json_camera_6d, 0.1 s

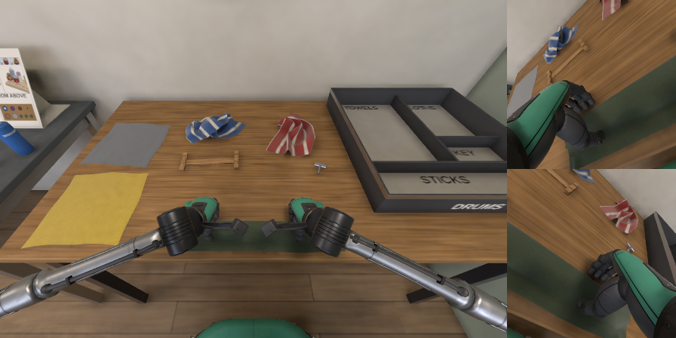R 114 156 553, 0 67 74, -1 -74 67, 50, tips 15 14 124, 21 79 125, 4 80 125, -12 80 122, -27 81 110. L -111 154 554, 0 67 75, 0 75 -67, 51, tips 15 -14 124, 21 -79 125, 4 -79 125, -13 -79 121, -27 -82 109. Base. Head 0 43. Camera 535, 0 -67 -74
{"right": {"position": [0.114, 0.156, 0.553], "rotation": [-1.000, 0.005, -0.005, -0.007, -0.744, 0.669], "gripper": 0.050, "thumb": [0.015, 0.014, 0.124], "index": [0.021, 0.079, 0.125], "middle": [0.004, 0.080, 0.125], "ring": [-0.012, 0.080, 0.122], "little": [-0.027, 0.081, 0.110]}, "left": {"position": [-0.111, 0.154, 0.554], "rotation": [1.000, 0.002, 0.002, 0.000, 0.746, -0.666], "gripper": 0.051, "thumb": [0.015, -0.014, 0.124], "index": [0.021, -0.079, 0.125], "middle": [0.004, -0.079, 0.125], "ring": [-0.013, -0.079, 0.121], "little": [-0.027, -0.082, 0.109]}, "base": [0.000, 0.000, 0.000], "head": [-0.001, 0.749]}

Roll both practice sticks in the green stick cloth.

{"right": {"position": [0.115, 0.158, 0.556], "rotation": [-1.000, 0.005, -0.004, -0.007, -0.744, 0.668], "gripper": 0.050, "thumb": [0.015, 0.014, 0.124], "index": [0.021, 0.079, 0.125], "middle": [0.004, 0.079, 0.125], "ring": [-0.012, 0.080, 0.122], "little": [-0.027, 0.081, 0.110]}, "left": {"position": [-0.112, 0.157, 0.557], "rotation": [1.000, 0.001, 0.002, 0.001, 0.744, -0.668], "gripper": 0.050, "thumb": [0.015, -0.014, 0.124], "index": [0.021, -0.079, 0.125], "middle": [0.004, -0.079, 0.125], "ring": [-0.013, -0.080, 0.121], "little": [-0.027, -0.081, 0.109]}, "base": [0.000, 0.000, 0.000], "head": [-0.001, 0.749]}
